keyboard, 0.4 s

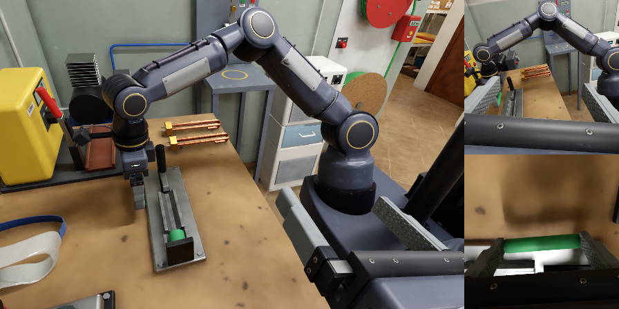R -191 441 451, -6 100 -2, -40 0 92, 100. L 121 191 183, -22 11 97, 95 23 19, 110. Camera 492, 4 59 81, 100 -7 0

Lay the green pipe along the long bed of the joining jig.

R> d33 r27 s34 k4 e1 j10 x10
